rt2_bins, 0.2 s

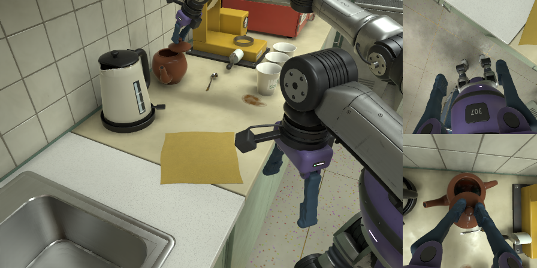R 416 -840 184, 27 -42 -86, -84 -54 0, 18. L 443 -41 224, 0 0 -100, 0 -100 0, 100. Camera 687 244 623, -25 -74 -62, -95 31 0

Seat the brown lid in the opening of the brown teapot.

0 138 115 127 128 128 128 254 128 128 128 128 128 128 0
